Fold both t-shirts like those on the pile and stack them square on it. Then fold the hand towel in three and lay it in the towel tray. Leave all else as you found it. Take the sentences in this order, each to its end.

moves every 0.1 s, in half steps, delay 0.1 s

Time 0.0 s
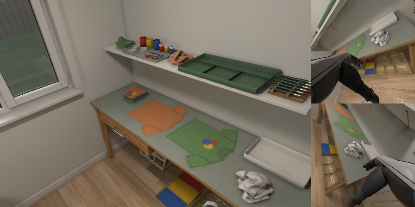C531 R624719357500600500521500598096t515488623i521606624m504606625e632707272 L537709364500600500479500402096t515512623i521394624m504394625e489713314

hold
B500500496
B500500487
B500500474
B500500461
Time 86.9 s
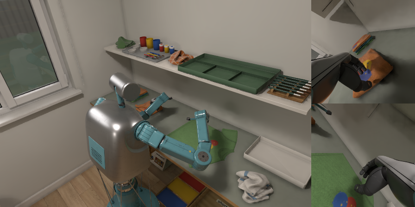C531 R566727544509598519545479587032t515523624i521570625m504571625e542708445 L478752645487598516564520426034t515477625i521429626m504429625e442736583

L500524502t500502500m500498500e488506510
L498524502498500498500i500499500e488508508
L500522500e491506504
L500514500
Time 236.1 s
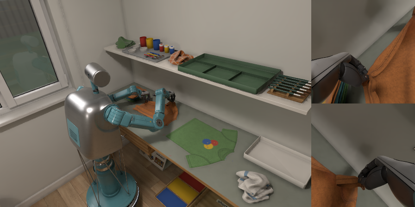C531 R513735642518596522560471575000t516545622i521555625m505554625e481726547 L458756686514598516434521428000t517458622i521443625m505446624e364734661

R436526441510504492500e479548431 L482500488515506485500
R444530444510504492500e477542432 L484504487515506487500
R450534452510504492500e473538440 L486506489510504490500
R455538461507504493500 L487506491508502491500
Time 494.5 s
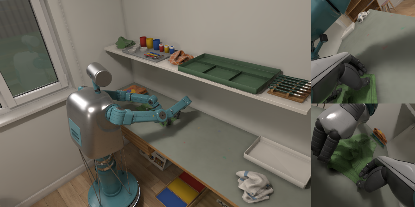C531 R521761618500600501435499576013t515535623i521561625m504565625e489711554 L496762597501600500413500549018t515467623i521434625m504434625e410711638

Rt500496501i500502501 Lt502483495i499513496m500508498
Rt500496501m500498501 Lt503477491i499516494m500510497
Rt500499500i500500501m500497501 L500508500t503474487i499516493m500510496
R500510498t500505499i500499500m500500501 Lt502482491i499512495
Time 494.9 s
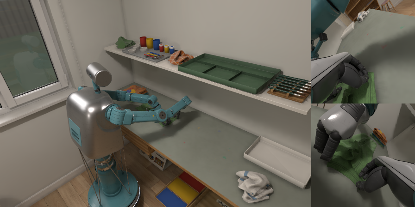C531 R521761618500600501435499576016t515532624i521561625m504565625e489711555 L496762598500600501413500549000t516455620i521446622m504440623e410711638

Rt501513496i500494498m500497499 L500506502t502487494i500510496m500503499
Rt502519494i500490496m500495498 Lt502492497i500509497m500500501
R503510496t501512496i500493498m500496499 L500508502t502496500i500506499m500499502
Rt501505499m500498500 Lt501500501i500503500m500498502
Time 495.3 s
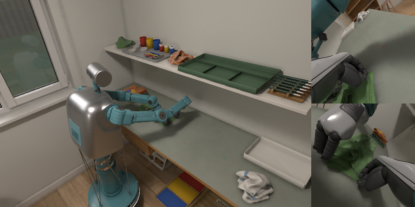C531 R521761619500600501435499576001t516543621i521555623m504563624e489712555 L496762598500600500413500549000t515452619i521445623m504445622e410711639

Rt501509496i499493497m500496499 Li500504499m500499501
R502510498t502512495i499491496m500495499 Lt501500501i500503500
Rt504521489i499484493m501491497 L498510502t502494498i499507498m500502500
Rt505521488i499483492 Lt502487495i499511496m500504499
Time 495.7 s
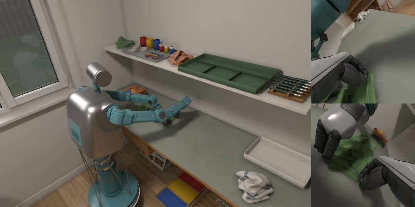C531 R521762619500600500435499576000t515547620i521554623m504559623e489711555 L496762598501600500413500549000t515454621i521445624m504445623e410711639

R500508498t505524486i498480490m500492497 L497510504t504477487i499518491m501508496
R500508500i496481490m500492497 L495510503t505473484i499522489m501509496
R500508500t506522486i498480490 Lt506473483i499523488
R502502500500500500500t502490506i500502502m500501503 L502502500500500500500t506475484
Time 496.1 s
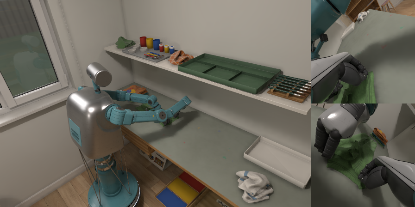C531 R520762619500600500435500576000t513552618i521552623m504556622e489712555 L495762598501600500413501549000t514450619i521446624m505449622e409711639

Rt502491506i500502503m500501503 Lm500507497
Rt503493505i500500502m500500503 L502502500
Rt502498503i500497501m500498502 Li498523488
R500506500t502500502i500495500m500497501 Lt505475484m500507496
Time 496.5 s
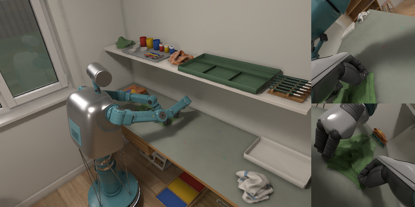C531 R521761619500600501435499576000t513547623i521553625m504555624e489711555 L496762598501600500413501549000t515450619i521446624m505449622e409711639

Rt502501501i500494499m500496501
Rm500495500 Li497523488
Rm500494500
Rt503509497i498493497m500496498 Lt506475485m501507497
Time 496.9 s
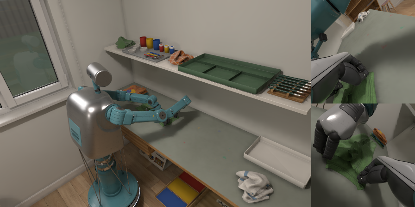C531 R520761619500600501435499576000t513546625i522551626m504553626e489712555 L496762598501600500413501549000t515449619i522447624m504449622e409711639

R505506495t505525489i497483492m501492495 L503498496
R502502500500500500500t507539479i496474486m501487492 L502502500t501509505i499499501m500498503
R500500502t509542475i496472483m501485491 Lt501507505i499501501m500500503
L500502502i499503501m500501502
